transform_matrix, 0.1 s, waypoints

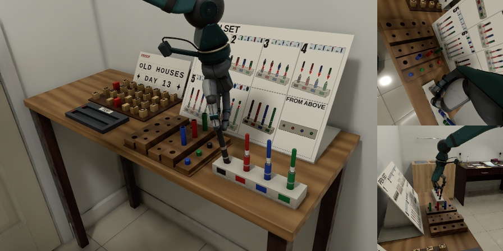R 642 -190 927, -28 -46 -84, 68 52 -51, 12, tips 15 32 124, 24 59 126, 6 59 126. Camera 322 -692 1257, 39 78 -48, 88 -48 -7
matrix: -0.677 0.682 -0.277 0.642 0.716 0.523 -0.462 -0.190 -0.170 -0.512 -0.842 0.927; gripper: 0.012; thumb: 0.015 0.032 0.124; index: 0.024 0.059 0.126; middle: 0.006 0.059 0.126

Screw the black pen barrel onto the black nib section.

matrix: -0.675 0.678 -0.292 0.640 0.721 0.521 -0.457 -0.191 -0.158 -0.518 -0.841 0.926; gripper: 0.000; thumb: 0.015 0.042 0.121; index: 0.022 0.053 0.123; middle: 0.006 0.054 0.123
